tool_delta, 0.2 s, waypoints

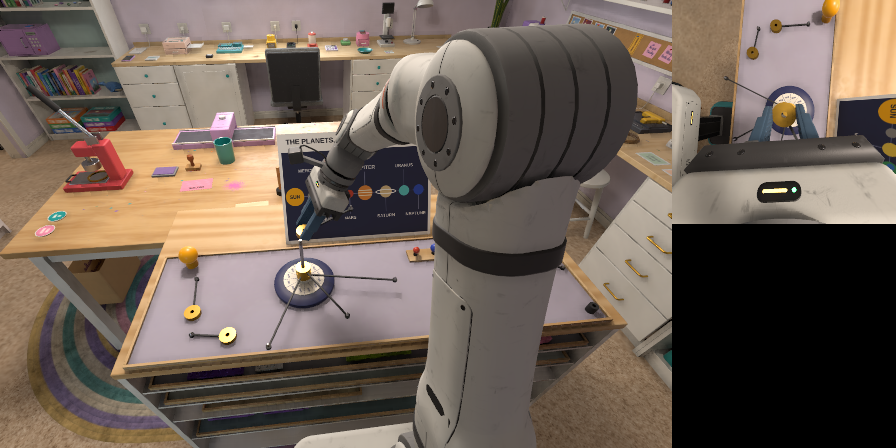R -65 455 487, -48 87 -13, -26 0 97, 33. Base. Camera 658, 0 67 74, 100 0 0

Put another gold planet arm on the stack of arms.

R503510518500500500467 B500500500
